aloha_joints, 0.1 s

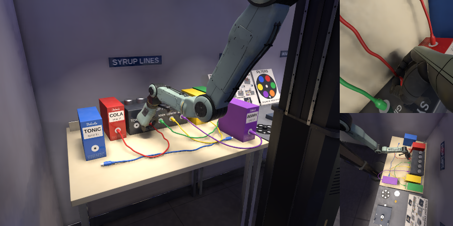R joints 65 21 75 3 -67 -96, 327 -589 896, -31 -65 -70, 84 16 -53, 0, tips 23 44 127, 25 65 130, 8 54 76, -14 52 68. Torso joints 780. Base. Camera 454 521 1364, -19 -92 -33, -98 21 -1
[1.128, 0.368, 1.317, 0.052, -1.175, -1.679, 0.00, 0.023, 0.044, 0.127, 0.025, 0.065, 0.130, 0.008, 0.054, 0.076, -0.014, 0.052, 0.068, 0.780, 0.000, 0.000, 0.000]

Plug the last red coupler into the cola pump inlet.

[1.125, 0.365, 1.322, 0.049, -1.179, -1.673, 0.00, 0.025, 0.060, 0.119, 0.028, 0.049, 0.120, 0.008, 0.054, 0.075, -0.014, 0.052, 0.067, 0.780, 0.000, 0.000, 0.000]
